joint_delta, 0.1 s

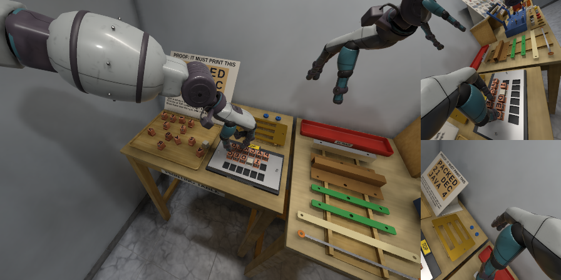R joints 88 64 -28 119 -115 95 -142, 685 -369 254, 0 0 -100, 100 0 0, 119, tips 21 -14 152, 30 130 154, 6 130 154. L joints 141 28 -116 115 96 -31 3, 607 -109 84, 1 0 -100, -18 98 0, 14, tips 22 -34 153, 23 -83 155, 8 -54 93. Torso joints 338. Base. Head -3 46. Camera 244 -4 489, 70 -3 -72, -5 -100 0

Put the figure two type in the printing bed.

R501500500500501501500500t500500500i500500500m500500500 L453521551465618441288501t500500500i500500500m500500500 T499 B500500500
